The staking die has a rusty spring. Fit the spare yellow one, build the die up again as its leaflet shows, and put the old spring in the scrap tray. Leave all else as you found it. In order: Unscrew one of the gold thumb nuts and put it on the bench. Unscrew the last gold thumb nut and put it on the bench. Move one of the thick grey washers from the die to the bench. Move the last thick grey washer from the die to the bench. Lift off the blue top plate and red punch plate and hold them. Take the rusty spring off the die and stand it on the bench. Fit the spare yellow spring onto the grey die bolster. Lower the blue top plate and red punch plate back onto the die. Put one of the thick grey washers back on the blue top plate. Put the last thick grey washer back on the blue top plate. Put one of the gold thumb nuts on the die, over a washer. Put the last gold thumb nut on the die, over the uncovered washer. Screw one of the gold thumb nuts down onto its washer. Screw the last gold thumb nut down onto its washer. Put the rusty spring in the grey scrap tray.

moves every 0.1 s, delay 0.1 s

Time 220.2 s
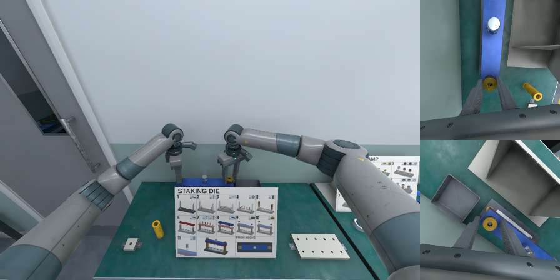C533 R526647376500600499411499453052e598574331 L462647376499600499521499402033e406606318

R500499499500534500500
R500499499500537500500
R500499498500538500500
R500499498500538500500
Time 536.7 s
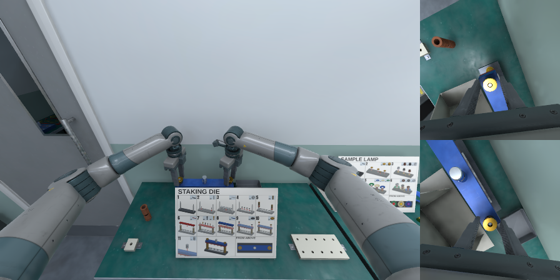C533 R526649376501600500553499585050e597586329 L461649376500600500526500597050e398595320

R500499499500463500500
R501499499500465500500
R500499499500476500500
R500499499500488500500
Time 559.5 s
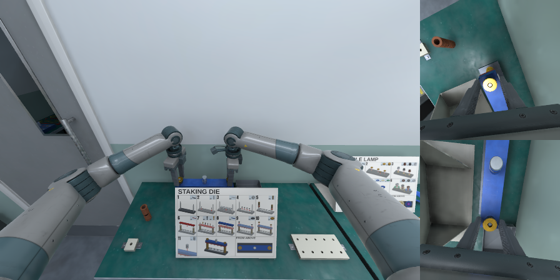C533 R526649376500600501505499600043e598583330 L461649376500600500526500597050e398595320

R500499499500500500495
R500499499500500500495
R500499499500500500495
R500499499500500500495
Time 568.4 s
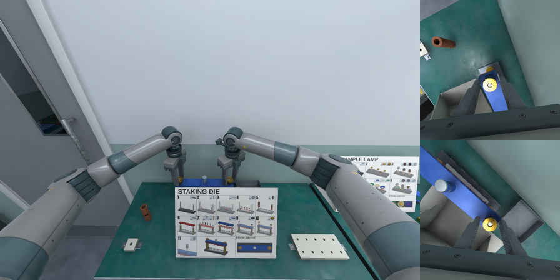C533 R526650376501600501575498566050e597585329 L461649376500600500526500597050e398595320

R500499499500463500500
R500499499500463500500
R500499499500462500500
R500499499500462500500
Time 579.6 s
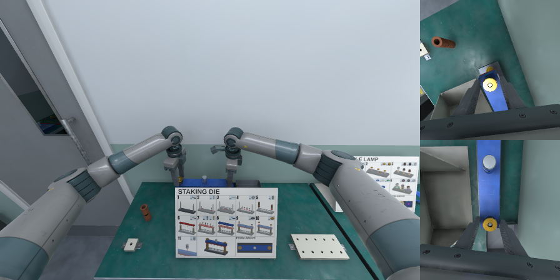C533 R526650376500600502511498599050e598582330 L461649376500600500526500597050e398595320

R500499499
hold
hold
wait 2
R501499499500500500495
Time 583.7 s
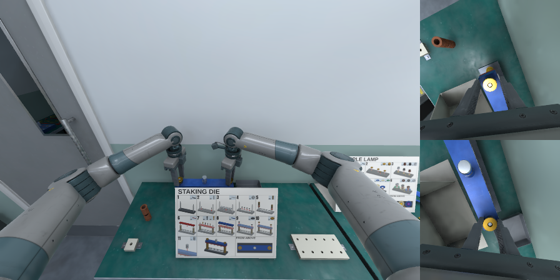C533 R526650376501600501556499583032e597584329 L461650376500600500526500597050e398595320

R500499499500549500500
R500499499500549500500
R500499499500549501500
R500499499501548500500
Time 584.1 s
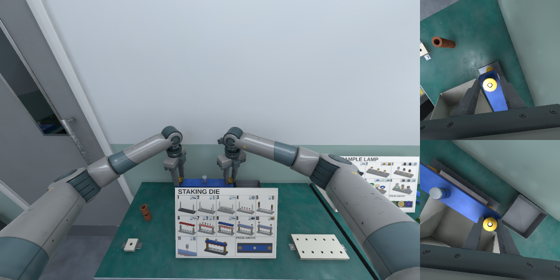C533 R526650376501600500595499530032e596587329 L461649376500600500526500597050e398595320

R500499499501548500500
R500499499501548500500
R500499499501549500500
R500499499501549500500
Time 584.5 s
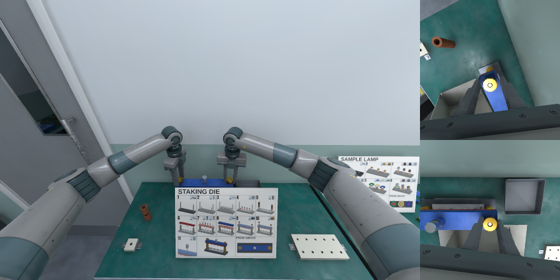C533 R526650376501600500596499471032e596590328 L461649376500600500526500597050e398595320

R500499499501548500500
R500499499501548500500
R500499499501548500500
R500499499501549501500
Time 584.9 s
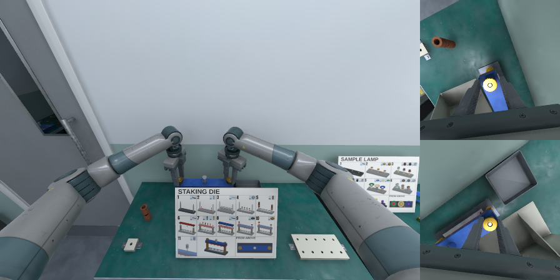C533 R526650376501600499563499422032e595593328 L461649376500600500526500597050e398595320

R500499499500549501500
R500499499500548501500
R500499499500539500500
R500499499500524500500
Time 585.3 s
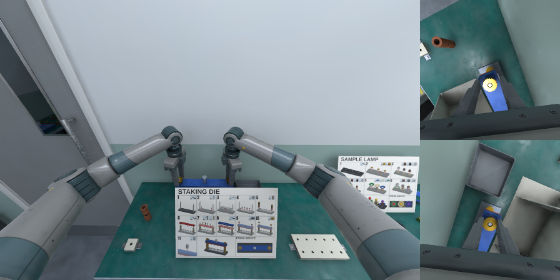C533 R526650376500600499509499400032e594596327 L461649376500600500526500597050e398595320

hold
hold
hold
hold
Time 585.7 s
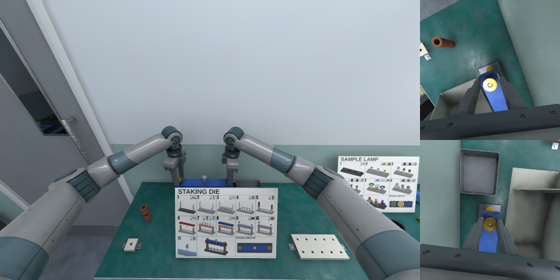C533 R526650376500600499495499400032e593597327 L461649376500600500526500597050e398595320

R500499499500500500518
hold
hold
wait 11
R501498499501500500503
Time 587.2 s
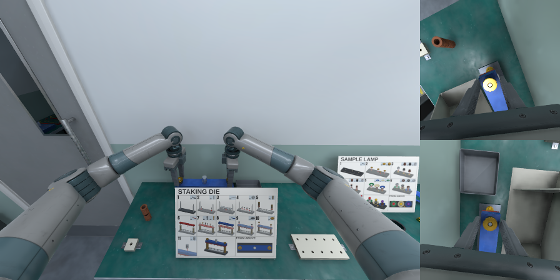C533 R526650376500600499495499400050e593597327 L461649376500600500526500597050e398595320

R501498499501497500500
R501498499500486500496
R501498499500472500500
R501498499500456500500
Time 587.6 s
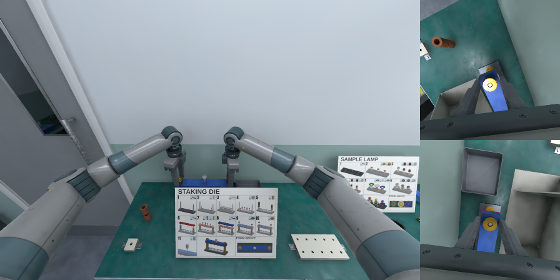C533 R526650376500600499510499400050e594596327 L461649376500600500526500597050e398595320

R501498499500444500500
R500499499500438501500
R500499499500436501500
R500499499500435501503
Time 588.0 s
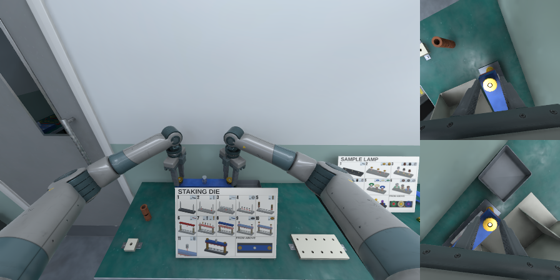C533 R526650376500600499566499425050e595593328 L461649376500600500526500597050e398595320

R500499499500435500500
R500499498500435500495
R500499499500435500500
R500499498500435501500
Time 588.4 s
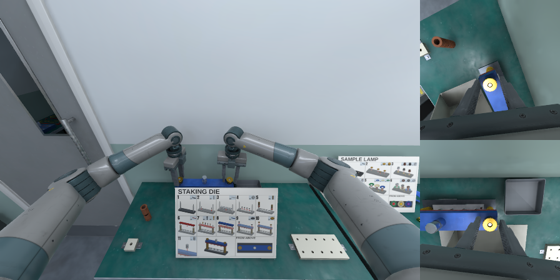C533 R526650376501600499600499505048e596588329 L461649376500600500526500597050e398595320

R500499499500435501500
R501499499500435501500
R500499499500436500500
R500498499500438500500
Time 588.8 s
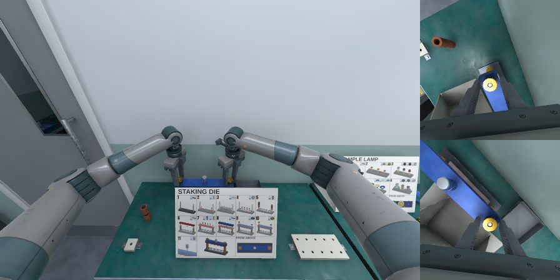C533 R526650376500600500573500568048e597585329 L461649376500600500526500597050e398595320

R500498499500442500500
R500499498500451501500
R500499498500462501500
R501499499500476500500
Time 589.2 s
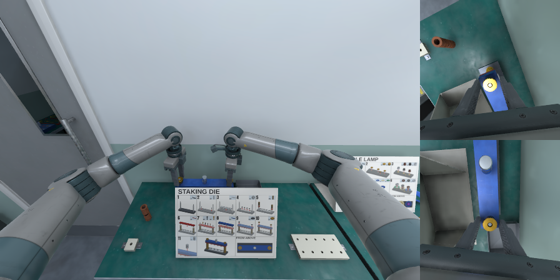C533 R526650376500600500509500600048e598582330 L461649376500600500526500597050e398595320

hold
R500499499
hold
hold
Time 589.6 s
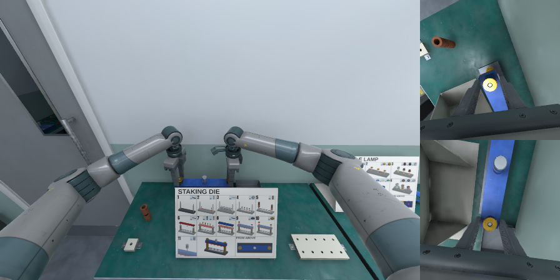C533 R526650376500600500499500600048e598581330 L461649376500600500526500597050e398595320

R500498498500500500503
R500498498500500500494
R499498499
R499498499500500501460
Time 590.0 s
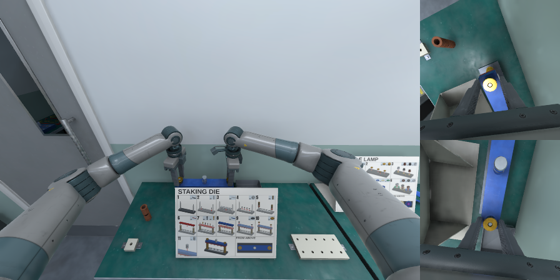C533 R526650376500600500499500600042e598581330 L461649376500600500526500597050e398595320

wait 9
R498498498
hold
hold
R498498498500507500500
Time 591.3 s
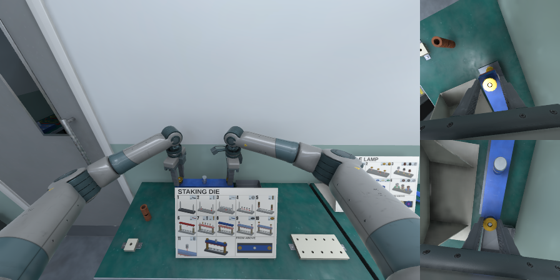C533 R525649376500600500499500600032e597581330 L461649376500600500526500597050e398595320

R498498498500514500500
R498498498500518500500
R498498498500519500500
R498498498500519500500
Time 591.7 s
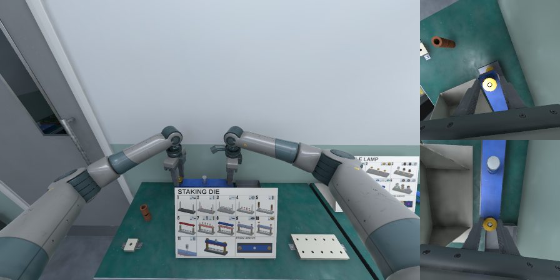C533 R525649376500600500512500599032e597582330 L461649376500600500526500597050e398595320

R498498498500520500500
R498498498500520500500
R498498498500520501500
R498498498500520501500
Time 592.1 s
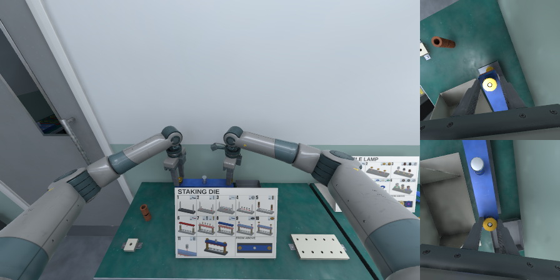C533 R525650376500600500535500594032e597583330 L461649376500600500526500597050e398595319

R498498498500520501500
R498498498500520500500
R498498498500519500500
R498498498500519500500
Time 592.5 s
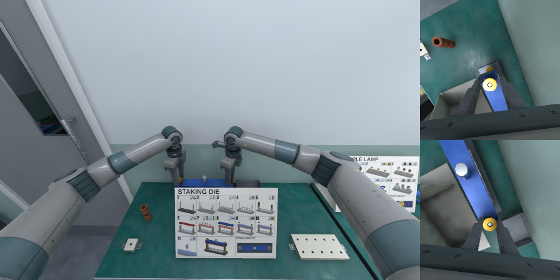C533 R525650376500600500559500581032e597584329 L461649376500600500526500597050e398595320

R498498498500520500500
R498498498500520500500
R498498498500520500500
R498498498500520500500
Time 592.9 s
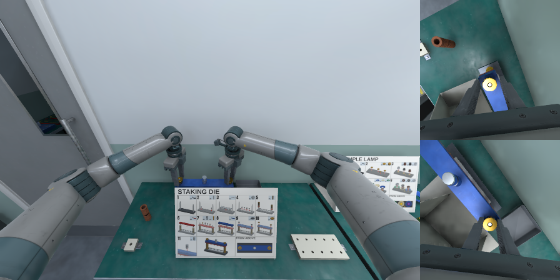C533 R525650376500600500576500565032e597585329 L461649376500600500526500597050e398595319

R498498497500520500500
R498498498500520500500
R498498498500519500500
R498498498500519500500
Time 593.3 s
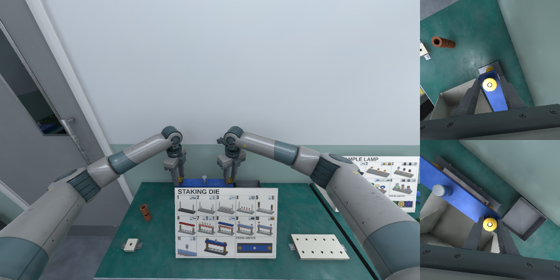C533 R528648378500600499590500543032e598584330 L464647379500600500527500596050e400593323

R498498498500520500500
R498498498500520500500
R498498498500520500500
R498497498500520500500
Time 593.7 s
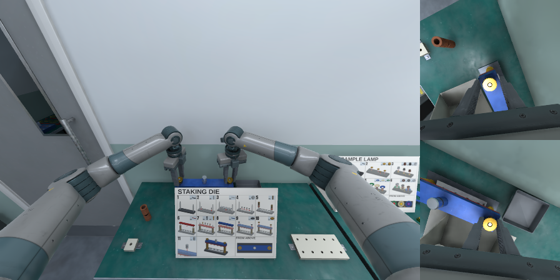C533 R525650376500600499598500522032e596587329 L461649376500600500526500597050e398595320

R498497498500520500500
R498497498500519500500
R498497498500519500500
R498497498500520500500
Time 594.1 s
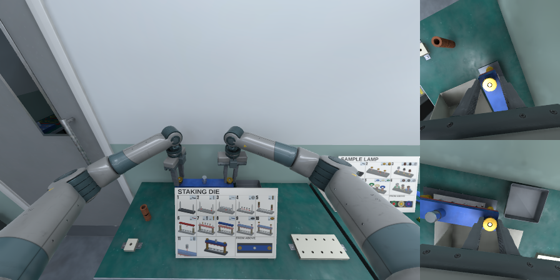C533 R528648378500600499600500500032e598585330 L463647379500600500527500596050e400593323

R498497497500520500500
R497497497500520500500
R497498497500520500500
R497498497500520500500
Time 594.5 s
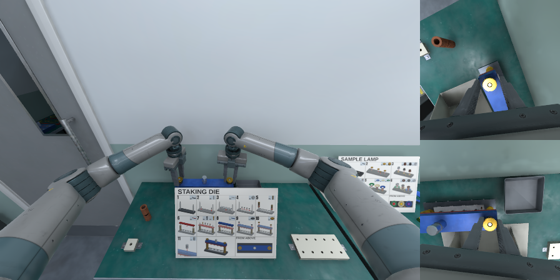C533 R528648378500600500596500473032e598587329 L464647379500600500527500596050e400593323

R497498497500519500500
R497498497500519500500
R497498497500519500500
R497498497500520500500
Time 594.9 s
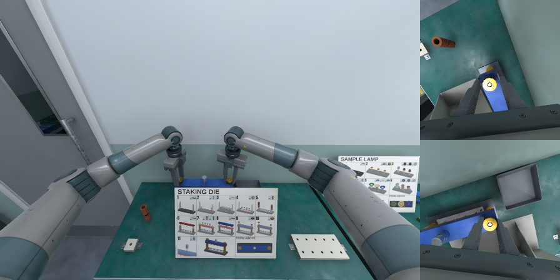C533 R528648378500600500589500454032e598588329 L463647378500600500527500596050e400593323

R497498497500520500500
R497498497500520500500
R497498497500519500500
R497498497500519500500
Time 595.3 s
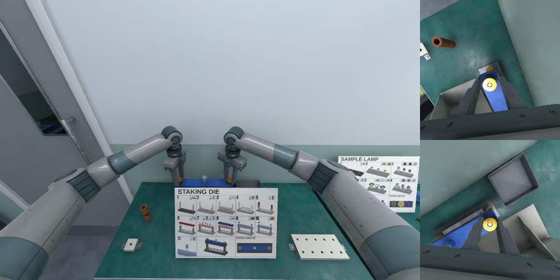C533 R528648378500600500575500434032e597589329 L463647378500600500527500596050e400593323

R497498497499519500500
R497498497499520501500
R497498497499520501500
R497498498500520501500
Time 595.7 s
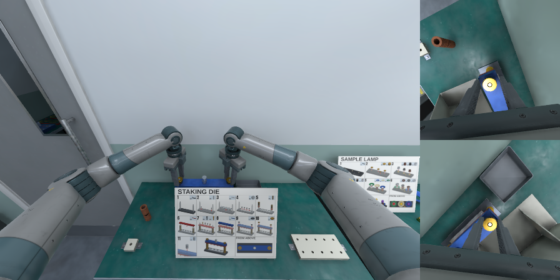C533 R528648378500600500558500418032e597590329 L463647378500600500527500596050e400593323

R497498498500519500500
R497498498500519500500
R497498498500518500500
R497498498500513501500
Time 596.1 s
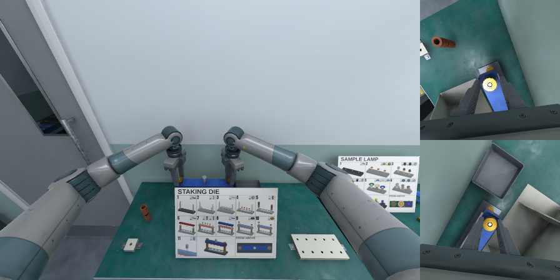C533 R526650376500600500538500407032e595593327 L461649376500600500526500597050e398595320

hold
hold
hold
R500499499500500500500
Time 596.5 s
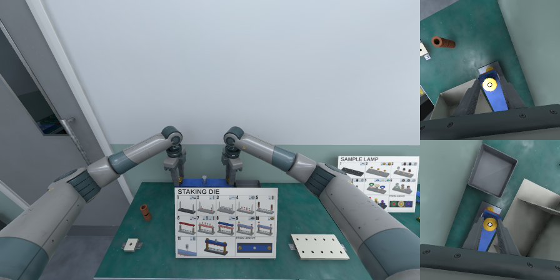C533 R526650376500600500527500404032e594594327 L461649376500600500526500597050e398595320

hold
hold
hold
R500499499
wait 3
R500499499500500500514
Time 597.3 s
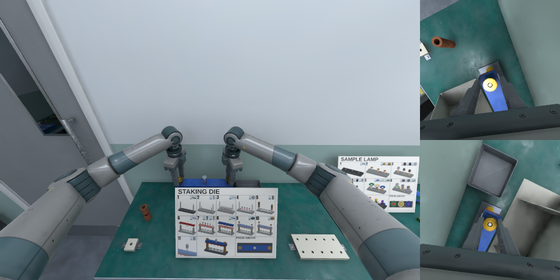C533 R526650376500600500527500404032e595594327 L461649376500600500526500597050e398595320

hold
hold
R499499498500492501500
R498498498500478501500
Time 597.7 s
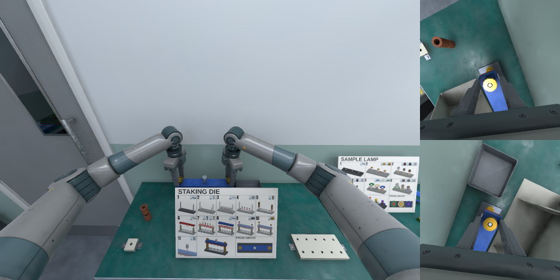C533 R526650376500600500527500404046e595594327 L461650376500600500526500597050e398595320

R498498498500462500500
R498498499500448500500
R499499499500440500500
R500499499500436500500
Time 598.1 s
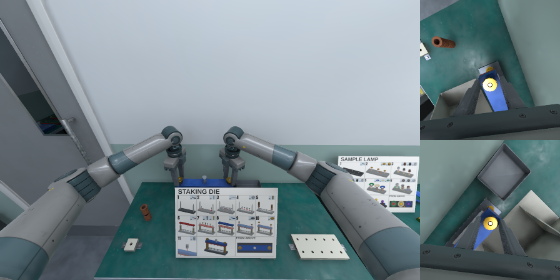C533 R525649376500600500569500428046e595591328 L461649376500600500526500597050e398595320

R501499498500435500500
R501498499500435501500
R501498499500436501500
R500498499500436501500
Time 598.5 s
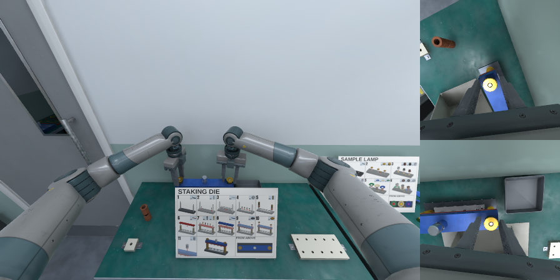C533 R525649376500600500599500489046e596588329 L461649376500600500526500597050e398595320

R500498499501435500500
R500499499500435500500
R500499499500435500500
R500499499500435500500
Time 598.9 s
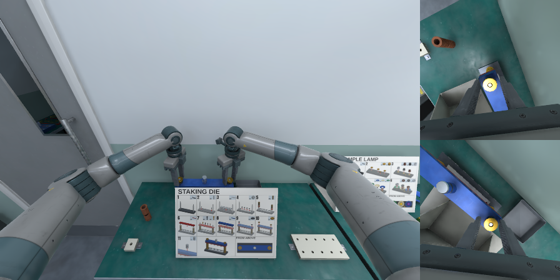C533 R525649376500600500570500571046e597583330 L461649376500600500526500597050e398595320

R500499498500435501500
R500499499500435501500
R500499499500437501500
R500499499500440500500
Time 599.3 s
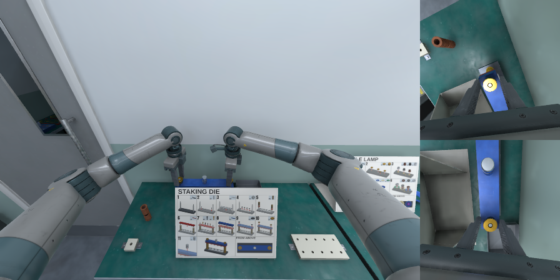C533 R525649376500600500498500600046e597581330 L461649376500600500526500597050e398595320

R500499499500447500500
R500499499500457500500
R500499499500470500500
R501499498
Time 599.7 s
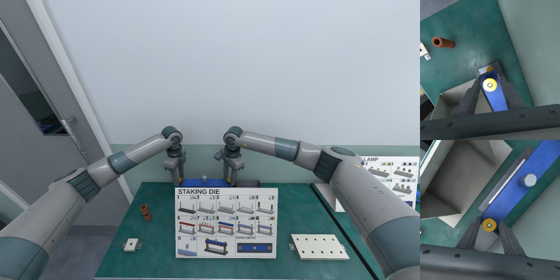C533 R525649376500600500444500583046e597579330 L461649376500600500526500597050e398595320

hold
hold
R500499499
hold
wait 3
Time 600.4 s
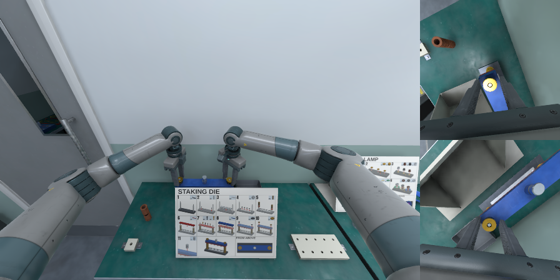C533 R525649376500600499434500575046e597579330 L461649376500600500526500597050e398595320

hold
R502501499501500500494
R503501499501500500460
R503501499501500500460
R502501499501500500490
R501501499501500500490
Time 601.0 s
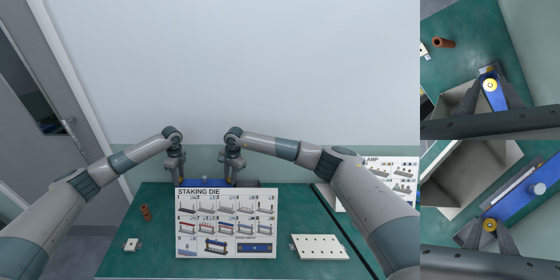C533 R526650376500600500434500575032e598579330 L461649376500600500526500597050e398595320

R501501499501500500490
hold
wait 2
R502501499500508500500
R502501499500515500500
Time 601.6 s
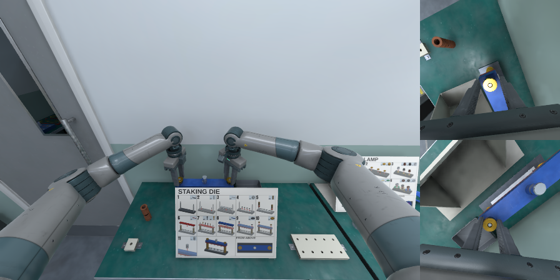C533 R526650376500600500435500576032e598579330 L461650376500600500526500597050e398595320

R502501499501521500500
R502501499501523500500
R502501500500523500500
R502501500500523500500
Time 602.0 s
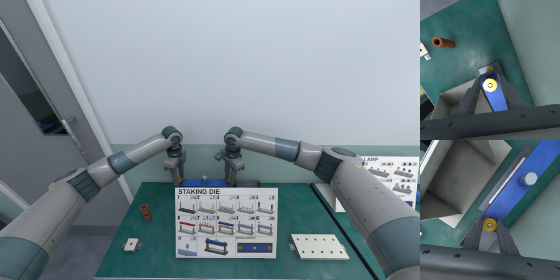C533 R526650376500600500454500589032e598580330 L461650376500600500526500597050e399595320

R502501500500523500500
R502501499500523500500
R502501499500523500500
R502501499500523500500
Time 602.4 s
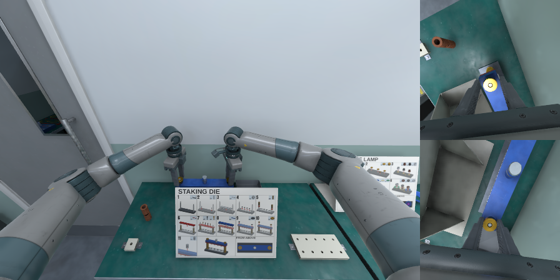C533 R526650376500600500480500598032e598581330 L461649376500600500526500597050e399595320

R502501499500523500500
R502500499500523500500
R502501499500523500500
R503501499500523500500
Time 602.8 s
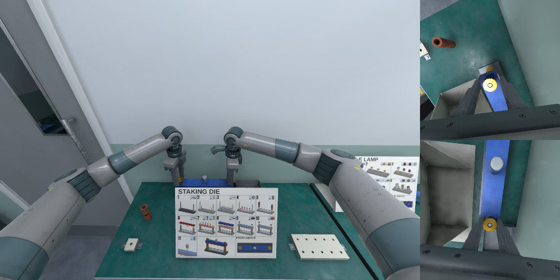C533 R526650376500600500508500600032e598582330 L461649376500600500526500597050e399595320

R503501499500523500500
R503501499500524500500
R502501498500524500500
R502501498500523500500
